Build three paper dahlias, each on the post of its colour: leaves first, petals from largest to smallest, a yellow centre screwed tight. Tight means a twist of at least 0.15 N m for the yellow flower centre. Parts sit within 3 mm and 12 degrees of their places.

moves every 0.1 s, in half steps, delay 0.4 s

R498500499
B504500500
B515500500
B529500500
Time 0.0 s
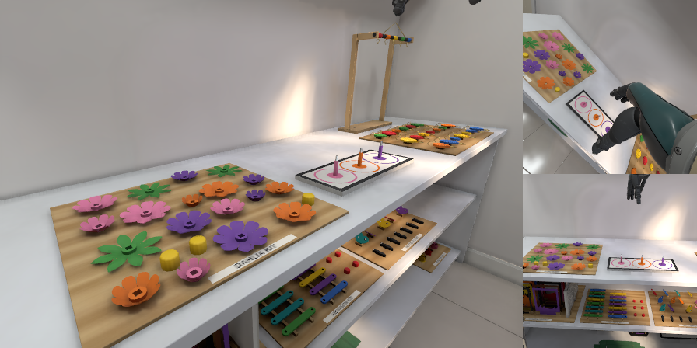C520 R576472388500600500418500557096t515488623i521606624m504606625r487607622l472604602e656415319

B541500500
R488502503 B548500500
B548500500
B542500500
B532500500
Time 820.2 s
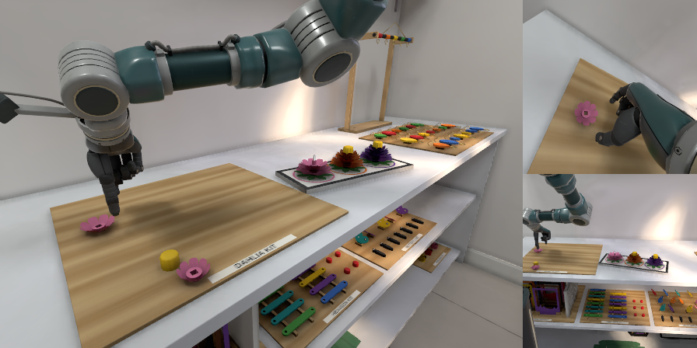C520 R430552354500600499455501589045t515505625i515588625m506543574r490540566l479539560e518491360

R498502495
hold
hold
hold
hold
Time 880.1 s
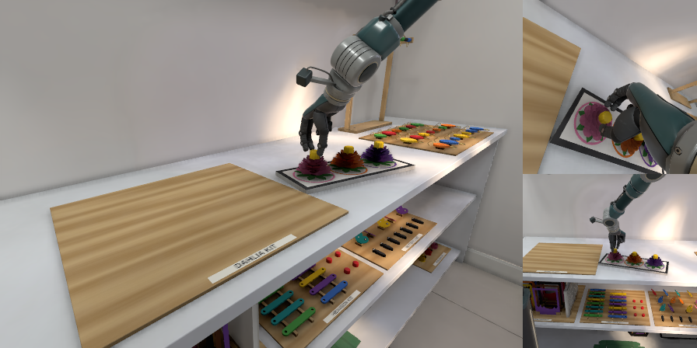C520 R530545411500600500462500592035t515522624i524572625m506572625r490540566l479539559e598438379

R503506499
R503506499i500495500m500495500
Rt500504500i500495500m500495500
Ri500495500m500495500
Rt500504500i500495500m500495500
Rt500498500i500494500m500499500
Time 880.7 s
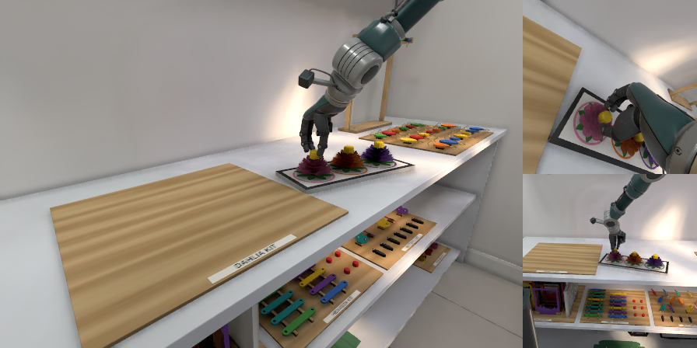C520 R530546411500600501461499592029t515525624i524568625m506568625r490540566l479539559e598439379

Rt500503499i499498499m500498499
Rt500508498i499497498m500497498r500500498l500500498
Ri499498499r500500497
Rt500507498m500498499l501500497
Rt501506499r500500497
Rm500497499r500500497l500500498
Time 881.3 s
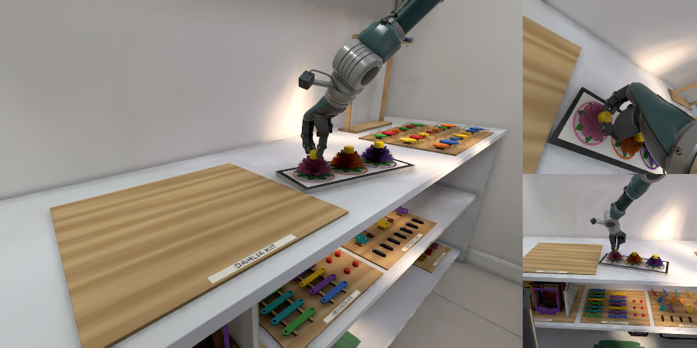C520 R530546411500600501462499592022t515526624i524562626m506563626r490540566l479539559e598439379

Rl500500498
Rt501507499r500501497l500500498
R499498497500504500500i499497499l500501498
R499498497500512500500r500501498
R499498497500524500500i499496499r500501498l500501499
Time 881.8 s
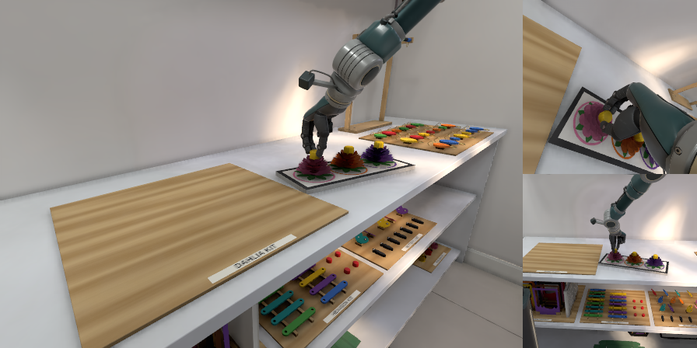C520 R530546411500600501462499592020t515528624i524562626m506563625r490540561l479539555e598439379

R499498497500532500500l500501499
R499498497500538500500m500496499r500501499l500501499
R501498498500538500500t501508498r500501499
R501500498500538500500
R501500498500538500500l500500499
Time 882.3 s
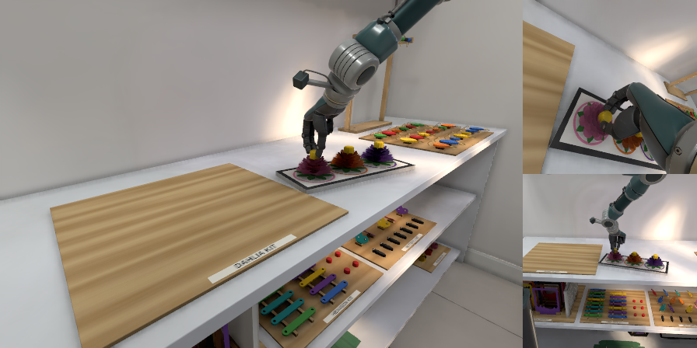C520 R530546411500600500476500597020t515528624i524562626m506563625r490542558l479541553e597442379

R501498498500538500500r499501499
R501498498500538500500
R501500498501538498500e482526505
R501500498501538498500
R501498498500538500500
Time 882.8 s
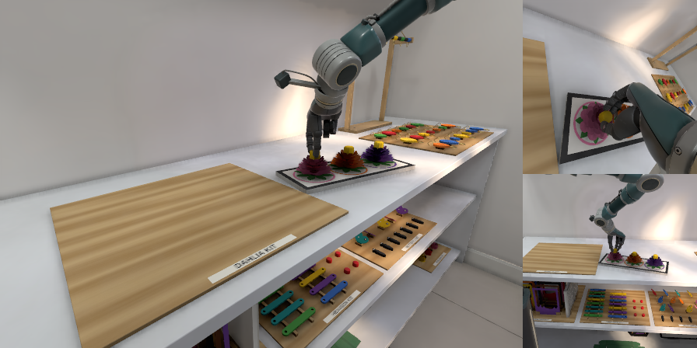C520 R530546411500600500512500599020t515528624i524562626m506563625r490543557l478541552e595449379

R502498496500538500500
R501498498500538500500
R501498498500538500500
R501498498500538500500
R501498498501538498500t502509498r500500499
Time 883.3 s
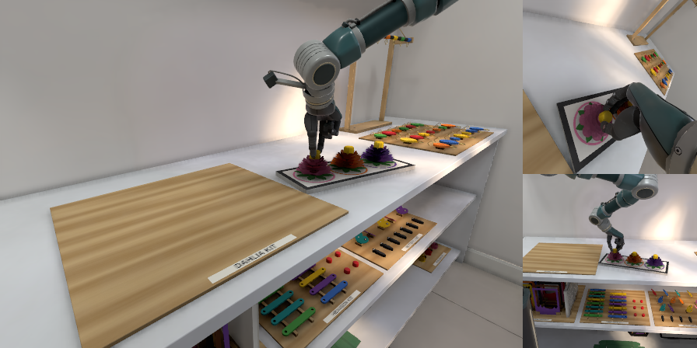C520 R530546411500600500546500589020t515528624i524562626m506563625r489543556l478541551e590456380

R501498498501538498500
R499498497500538500500
R500498496500538500500
R500498496500538500500
R502500496500538500500
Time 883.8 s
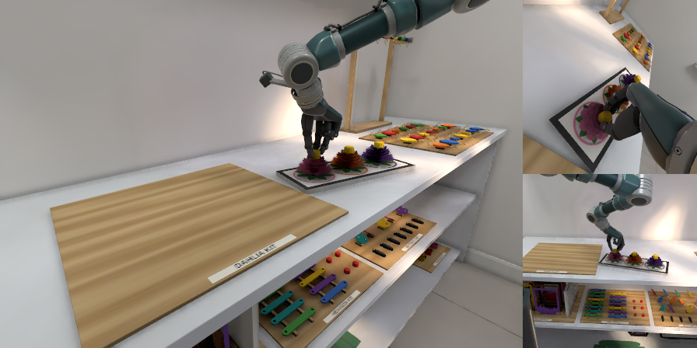C520 R530546411500600500571500570020t515528624i524562626m506563625r489543556l478541551e586462380

R501498498500538500500
R501498498500538500500
R502498496500538500500t502505499i500498499m500497499
R502498496500538500500r500500501l500500501
R501498498500538500500r500499502
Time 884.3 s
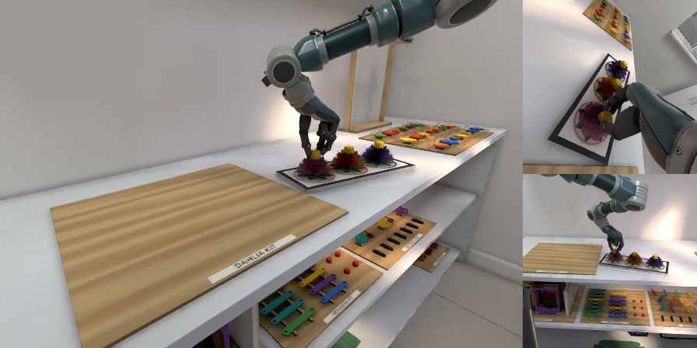C520 R531546411500600500593500538019t515528624i524562626m506563625r490543556l478541551e580469379

R499498497500538500500e480510500
R499498497500538500500
R501498498500538500500
R501498498500536500500
R499498497501528498500
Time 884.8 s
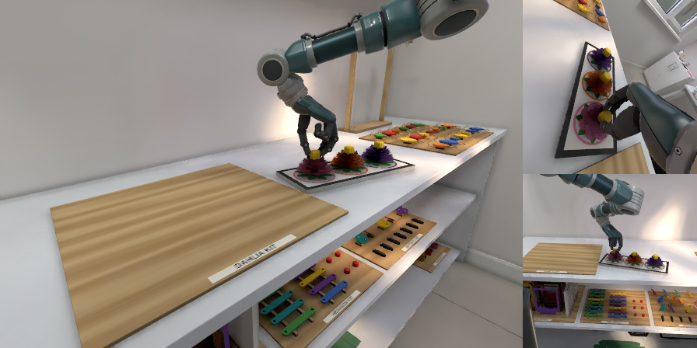C520 R531546411500600500600500503020t516528624i524562625m506563626r490542558l478541552e576473379

R500498496500518500500t501506498i499497499
R502498496502508501500m500496498
hold
Rl501500500
hold
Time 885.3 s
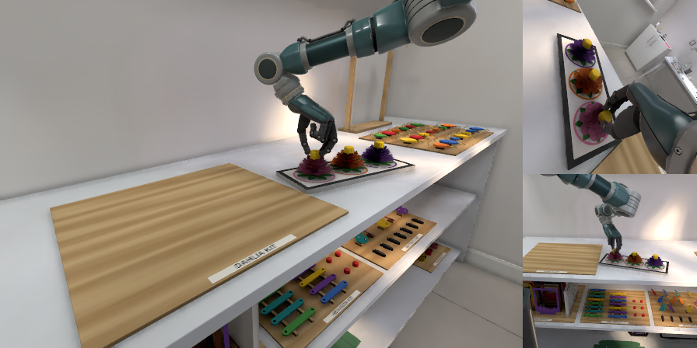C520 R530546411501600500597499476020t516528624i524562625m506564626r490542558l478541552e573475378

hold
hold
Rt501507499r500500499
Rt501508499
Rr500501499
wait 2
Rt500504499i500499500m500498500
Rt500501500i500499500m500499500
Rt500499500i500501500m500501500r500499500
Rt500498500i500502500m500502500
R501498498t500498500i500503500m500503500
Rt500498500i500503500m500503500
Rt500495500i500507500m500506500r500500502l500499502
Rt500496500r500498503
Ri500505500m500504500r500499506l500498505
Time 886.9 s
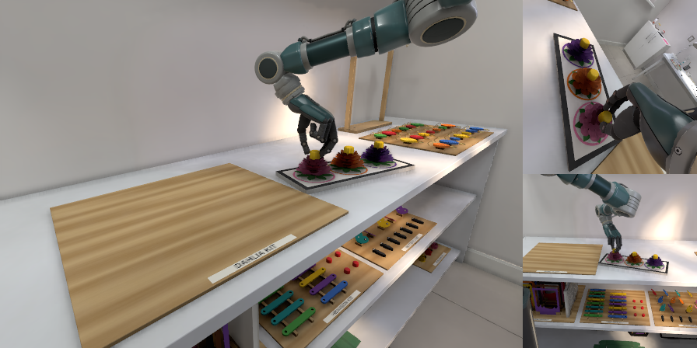C520 R531546411500600500597500474024t515526625i524564625m506565625r490542557l479541552e573475378

hold
Rr500500504l500500503
Rl500500502
Rr500500502
Rr500500502l501500502
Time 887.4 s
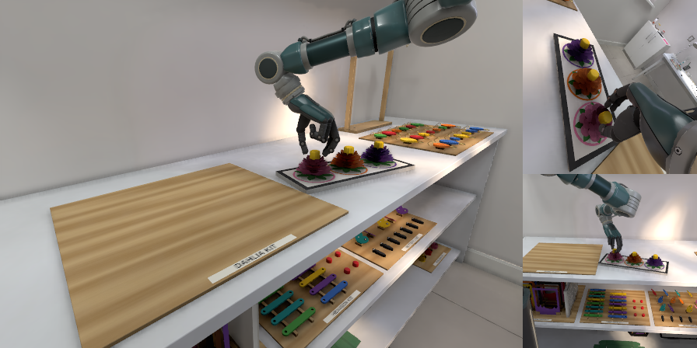C520 R531546411500600500597500474035t515521625i524571625m506571625r490541563l478539556e573475378

R502498496500498500500
R502498496500494500500t500501500
R501498498500484500500
R501496498500472500500
R499496497500464500500
R499498497500462500500
R500498496500462500500
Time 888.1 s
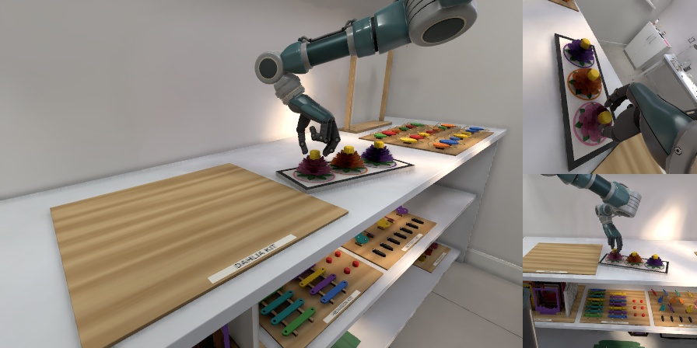C520 R531546411500600500597500477035t515522625i524571625m506572625r490541566l479539559e574475378

R501498498500462500500
R501498498500462500500
R501498498502462501500
R500498496502462501500
R500498496500462500500
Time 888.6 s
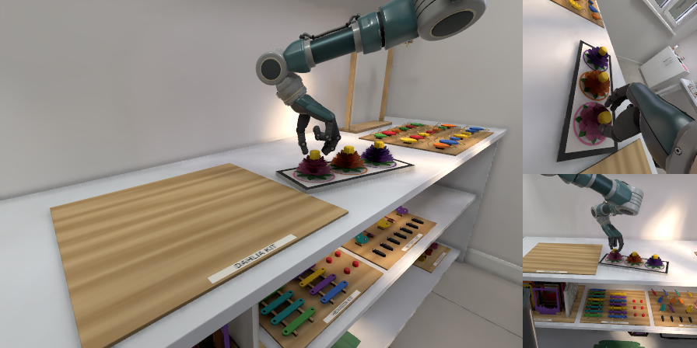C520 R531546411501600500599499511035t515522625i524571625m506572625r490541566l479539559e577472379

R499498497500462500500
R501498498500462500500
R501498498500462500500
R501498498500462500500e517472506
R499500497500462500500
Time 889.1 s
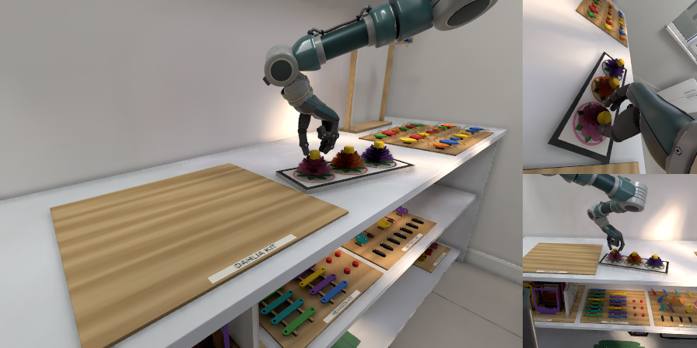C520 R531546411500600500591500542035t515522625i524571625m506572625r490541566l479539559e581468379

R499498497500462500500
R500498496502462501500
R500498496501462503500
R501498498499462502500
R501498498500462500500
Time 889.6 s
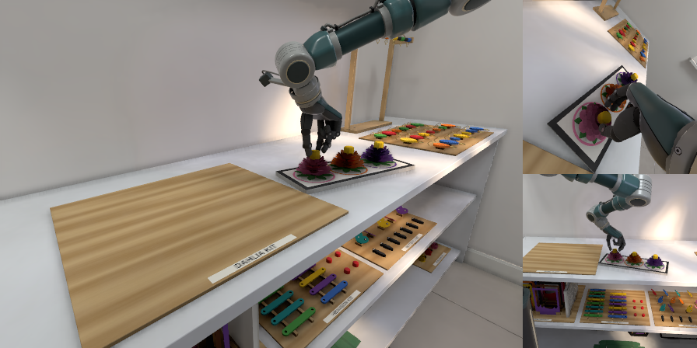C520 R530546411501600500568499573035t515522625i524571625m506572625r490541566l479539559e587461380

R499498497500462500500
R501498498500464500500
R499498497500462500500
R499498497502462501500
R501498498502462501500
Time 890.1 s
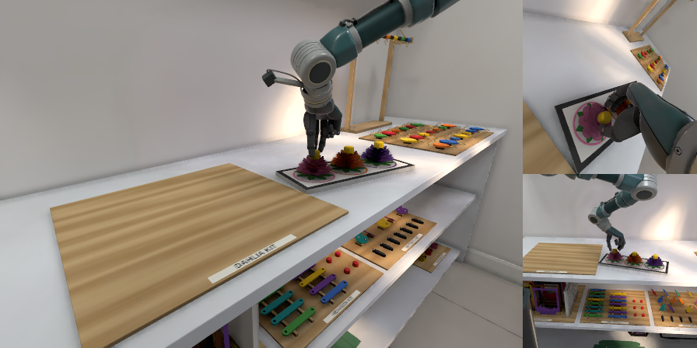C520 R530546411500600500538500592035t515522625i524571625m506572625r490541566l479539559e592454380

R502500496499462502500
R500500496499462502500
R499498497500462500500
R499498497500462500500
R501500498500462500500
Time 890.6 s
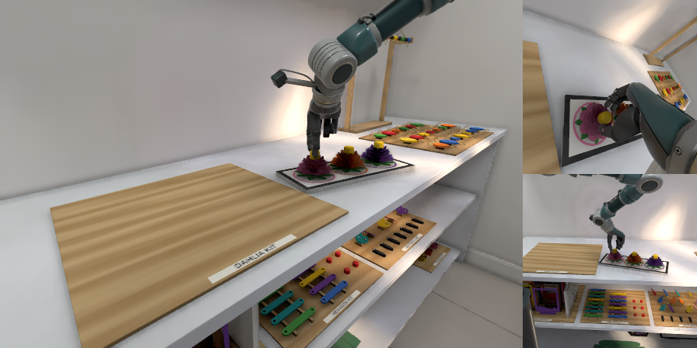C520 R530546411500600501504499600035t515522625i524571625m506572625r490541566l479539559e595446379

R502500496500468500500
R502500496500478500500
R501498498502486501500
hold
hold
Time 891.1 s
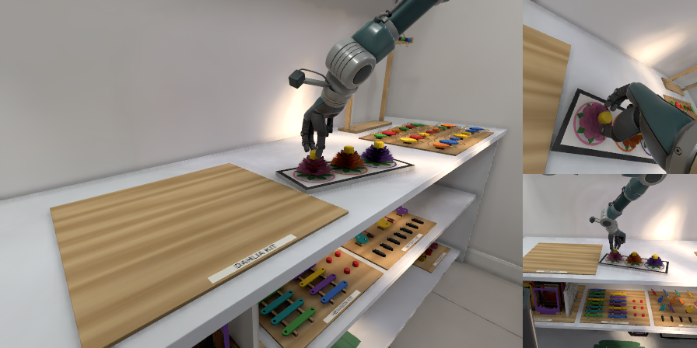C520 R530546411500600500469500595035t515522625i524571625m506572625r490541566l479539559e597440379

hold
hold
R499500497
hold
R499500497
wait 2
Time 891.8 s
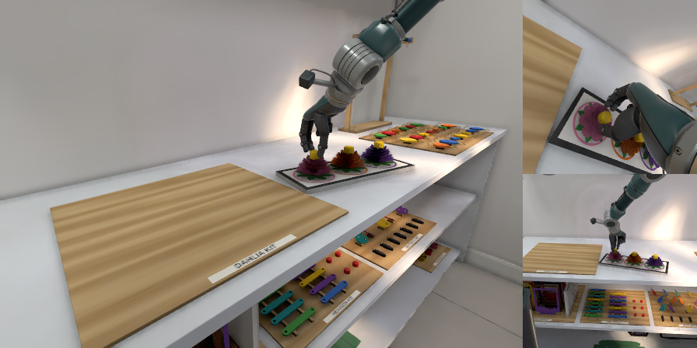C520 R530546411500600501461499592035t515522625i524571625m506572625r490541566l479539559e598439379

Rt500503500i500498500m500497500
R502500496t500506500i500495500m500495500
Rm500495500
Rt500505500i500495500m500495500
R501500498t500505500i500495500m500495500
Rt499500500i500495500m500495500
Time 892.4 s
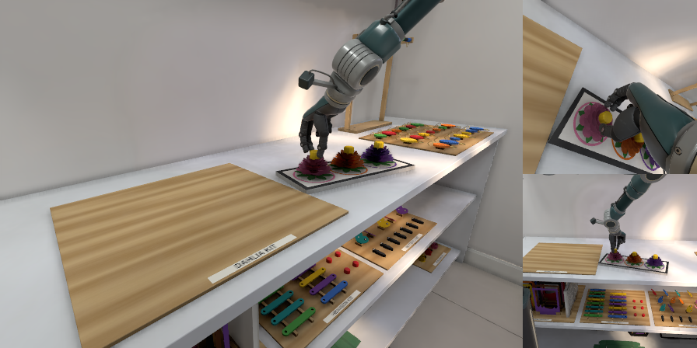C520 R530546411500600501461499592032t515523625i524571625m506570625r490541566l479539559e598439379

Ri500495500m500499500
Ri500495500
Rt500509498i499499499m500497498r500500499
Rt501515497i499497499m500494498r500500497l500500498
Rt501515496
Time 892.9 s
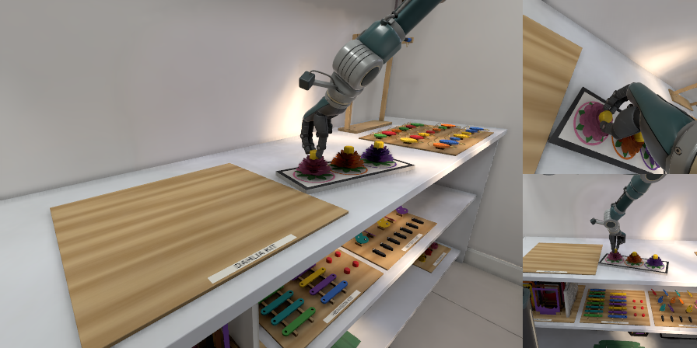C520 R530546411500600501461499592022t515526625i524562626m506564626r490541566l479539559e598439379

Rt501513497i499496499r500500497l501500497
Rt501511497i499495498r500500497
Rm499493497l501500498
R501498498t500512497r500500497l500500498
hold
R503498497m500494498r500500497l500500498
R508498497
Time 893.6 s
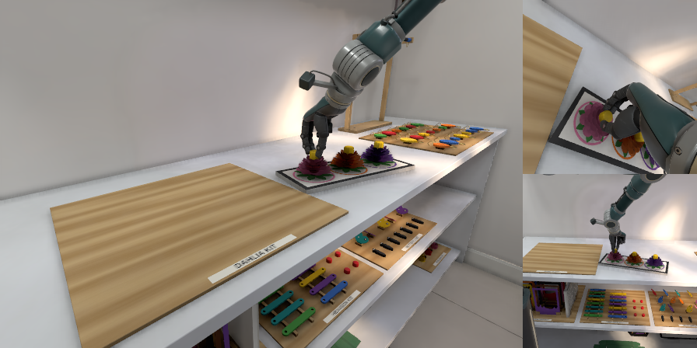C520 R530547411500600501461499592019t516529625i524562625m506563625r490540561l479540555e598439379

R512498497r500501497l500501498
R513498495
R513498495
R513498495r500501499l500501499
R512498497
R512498497
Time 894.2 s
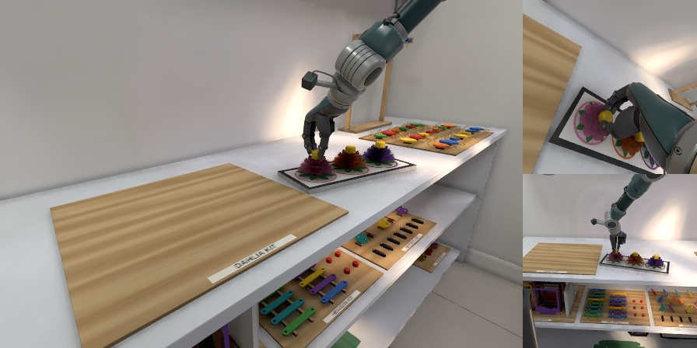C520 R532546411500600501461499592019t515529625i524562625m506563625r490541558l479540553e598438379

R512498497r499501499l500501499
R512498497
R513498495t501513496i499494498
R513498495m500493497r500501500
R513498495
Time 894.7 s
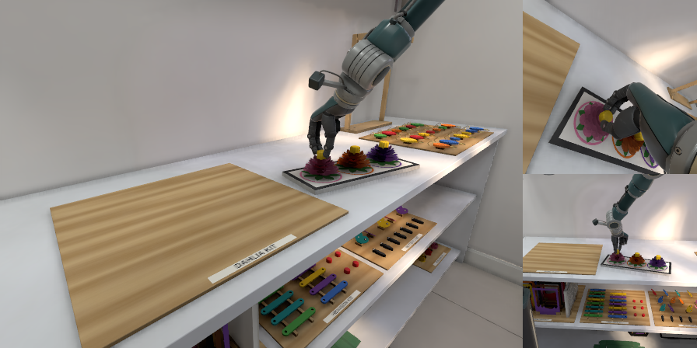C520 R535546410500600501461499592019t515529625i524562625m506563626r490542556l478542551e599435378

R512498497
R512498497
R511498496
R511498496
R512498497
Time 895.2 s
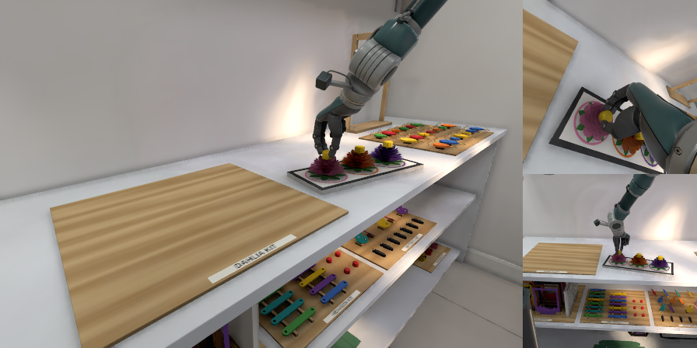C520 R538547410500600501461499592018t515530624i524562625m506563625r490543556l478542551e599434378

R514498498
R515498496
R513498495
R509498495
hold
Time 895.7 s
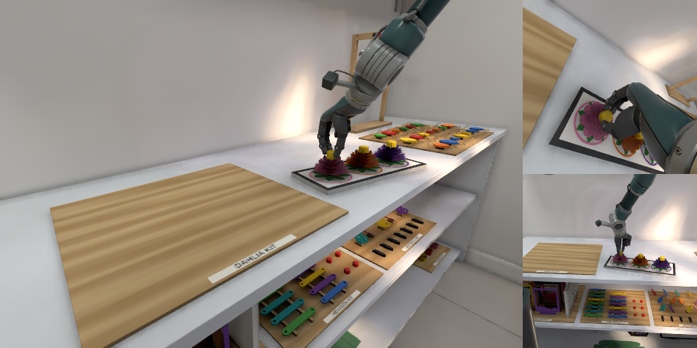C520 R542547410500600501461499592018t515530624i524562625m506563625r490543556l478542551e599431378

hold
R501498498
Rt501514496i498493498m500492497
hold
R501498498500502500500
R501498498500506500500t501513497i499494499m500493498
R502498496500512500500t501512497
R501498498500522500500t501511497i499495498
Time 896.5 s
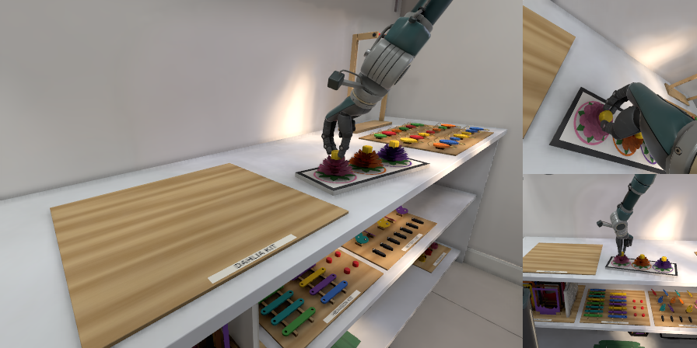C520 R543546409500600501461499592018t515530624i524562625m506563625r490543556l478542551e599430378

R501500498500532500500t501510497m500494497
R499500497500536500500i499495498
R499498497500538500500
R500498496500538500500t501510498i499496499
R500498496500536500500
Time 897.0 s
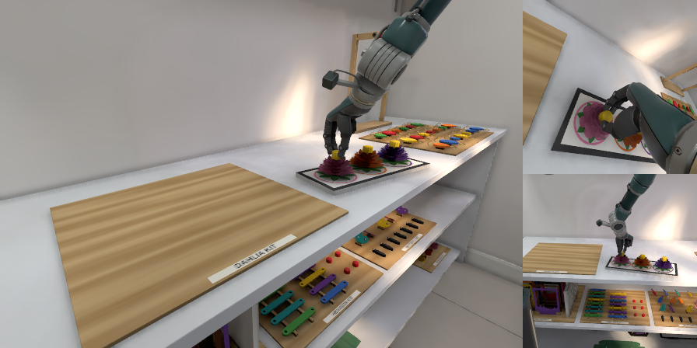C520 R544546409500600500476500597019t515529624i524562625m506563626r490543556l478542551e599432378

R502498496500536500500
R502498496500538500500
R501498498500538500500
R499498497501536498500
R499500497501536498500
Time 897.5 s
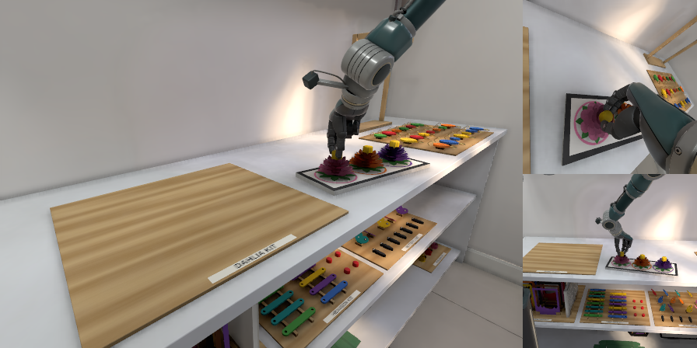C520 R544546409500600500510500599019t515529625i524563625m507564625r490543556l478542551e598438378

R501500498500536500500
R501498498500536500500
R501500498500538500500
R501500498500538500500
R501498498500536500500
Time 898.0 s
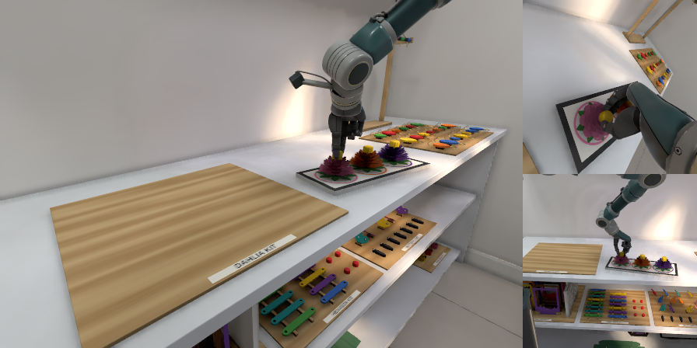C520 R544546409500600500543500590019t515529625i524562625m507563625r490543556l478542551e596445379

R499498497501536498500
R499500497501538498500
R501498498500538500500t503509497m499494498
R501498498500536500500e485514504
R501500498500536500500
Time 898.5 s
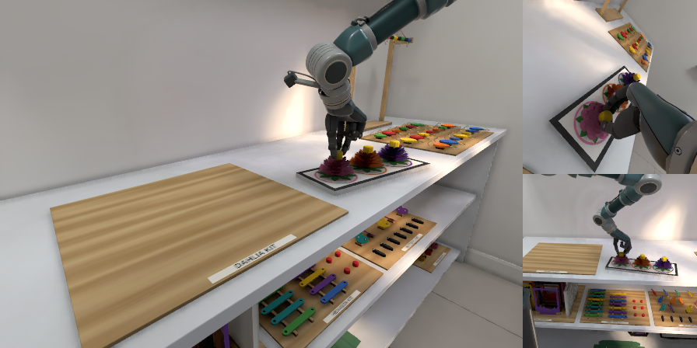C520 R544546409500600500571500570019t515529625i524562625m507563625r490543556l478542551e593452379

R499498497500538500500t502510498m500495499
R502498496500538500500
R500498496500536500500t501510498
R500498496500536500500
R501498498500536500500
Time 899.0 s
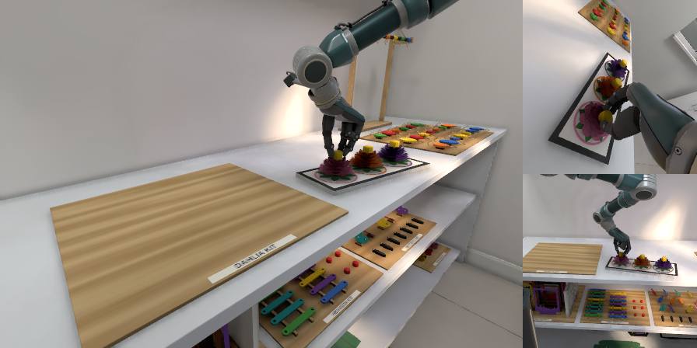C520 R544547409500600500591500542019t516529624i524562625m506563625r490543556l478542551e589457380

R501498498500538500500
R501498498501538498500
R501500498500536500500
R501500498502536501500
R499498497502536501500
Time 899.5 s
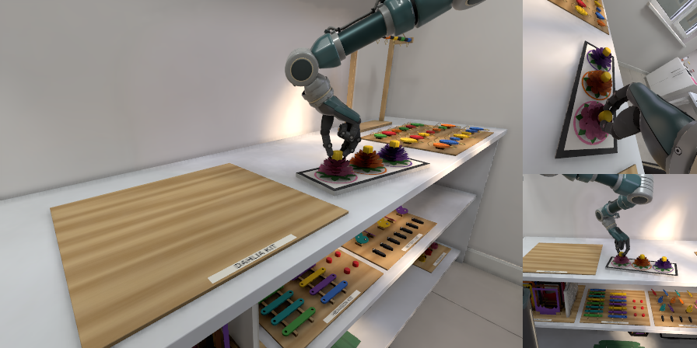C520 R544546409500600500599500512019t516529625i524563625m506563626r490543556l478542551e587460380

R497500497500534500500e495536487
R499500497500526500500e500550476
R504500495500518500500e503546475
hold
hold
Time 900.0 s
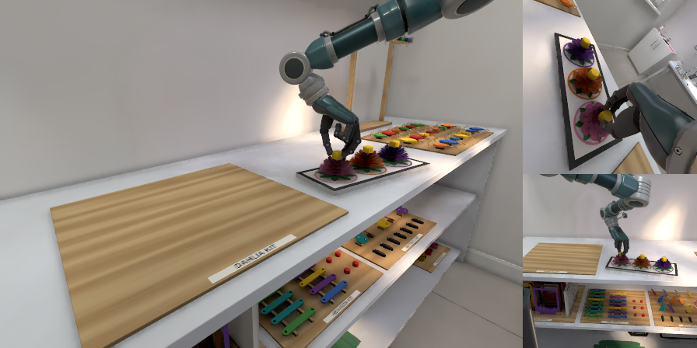C520 R544546409500600500597500475019t516529625i524563625m506563626r490543556l478542551e584466379

R502498496501500498500
hold
R501500498
Rt500509498m500495498
Rt500507498i500497499m500496498
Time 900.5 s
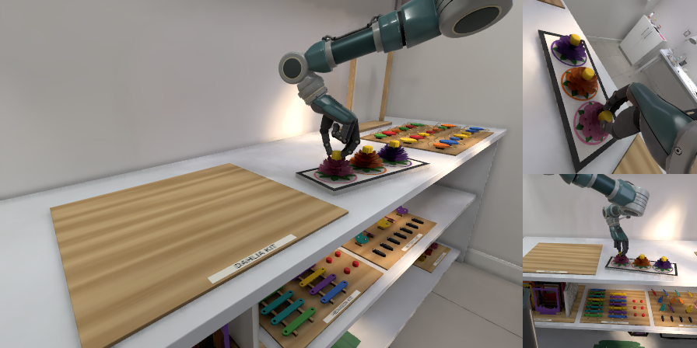C520 R544546409500600500595500467019t516529625i524562625m506563626r490543556l478542551e584472376

Rt500503499i500499499m500498499
Rt501500500i500501500m500501500
Rt500499500i500502500
Rt500498500i500502500m500502500
Rt500498500i500503500m500503500
Rt500495500i500505500m500507500r500500501l500499501
Rt500495500i500506501m500508500r500498503l501498503
Ri500505501m500505500r500497504l501498506
Rr500498506l500499503
Rr500499504
